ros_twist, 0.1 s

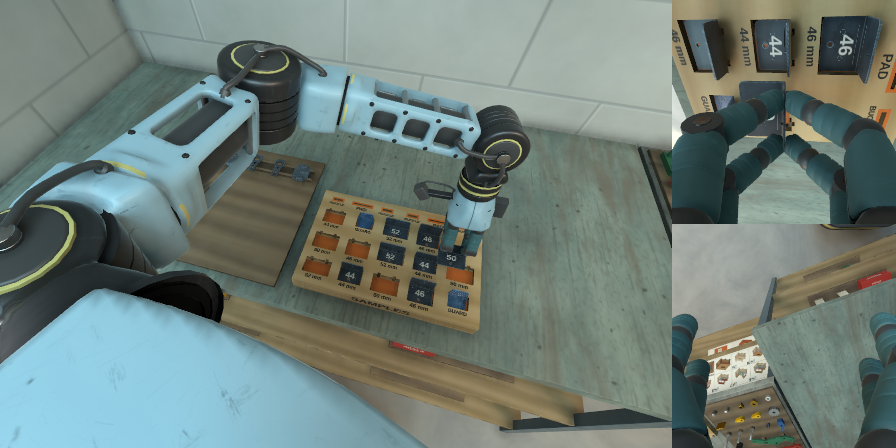R 333 -372 323, 0 0 -100, 0 100 0, 112, tips 19 -66 131, 19 66 131, -19 66 131, -19 -66 131. L 475 37 98, -10 -11 -99, 94 30 -13, 0, tips 18 6 130, 19 -6 130, -19 -6 131, -19 6 131. Base. Head 36 56. Camera 111 40 602, 45 33 -83, 59 -81 0

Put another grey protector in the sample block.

right_twist: {linear: {x: -0.001, y: -0.003, z: -0.001}, angular: {x: 0.00, y: 0.00, z: 0.00}}
right_gripper: {position: 0.112}
right_thumb: {thumb_x: 0.000, thumb_y: 0.000, thumb_z: 0.000}
right_index: {index_x: 0.000, index_y: 0.000, index_z: 0.000}
right_middle: {middle_x: 0.000, middle_y: 0.000, middle_z: 0.000}
right_ring: {ring_x: 0.000, ring_y: 0.000, ring_z: 0.000}
left_twist: {linear: {x: 0.019, y: -0.046, z: -0.088}, angular: {x: 0.03, y: -0.01, z: 0.05}}
left_gripper: {position: 0.000}
left_thumb: {thumb_x: 0.000, thumb_y: 0.000, thumb_z: 0.000}
left_index: {index_x: 0.000, index_y: 0.000, index_z: 0.000}
left_middle: {middle_x: 0.000, middle_y: 0.000, middle_z: 0.000}
left_ring: {ring_x: 0.000, ring_y: 0.000, ring_z: 0.000}
cmd_vel: {linear: {x: 0.000, y: 0.000}, angular: {z: 0.00}}
head: {pan: 0.00, tilt: 0.00}
